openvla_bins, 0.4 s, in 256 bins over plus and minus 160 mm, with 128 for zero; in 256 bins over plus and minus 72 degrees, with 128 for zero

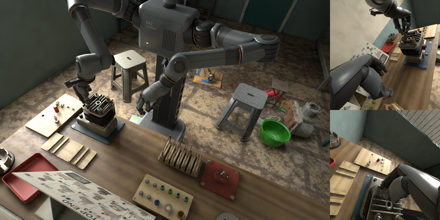R -355 -42 871, 6 79 61, -73 -38 56, 4, tips 16 36 124, 24 53 124, 6 59 125, -14 42 56. L -65 -9 817, -9 68 72, 86 -31 40, 47, tips 17 -15 124, 26 -78 125, 6 -78 125, -13 -40 66. Base. Camera 832, 9 -69 -72

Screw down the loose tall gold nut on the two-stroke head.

127 128 129 128 129 129 0 128 124 130 129 130 129 128 131 130 128 128 128 128 128 128 128 128 128 126 128 128 128 128 128 128 128 128 128 128 128 128 128 128 128
